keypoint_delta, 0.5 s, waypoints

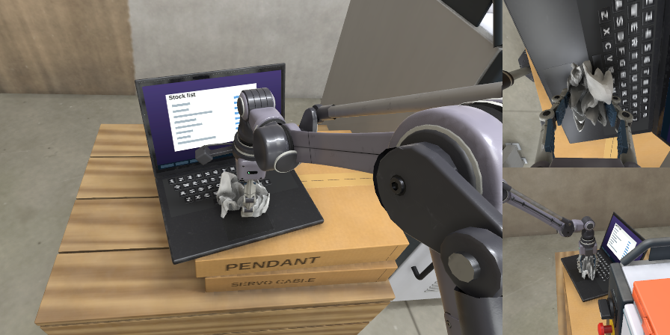R 36 543 428, 0 100 -1, -10 1 100, 57. Camera 1368, 6 72 69, 100 -9 0

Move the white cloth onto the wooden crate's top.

R501503499497501516499500488
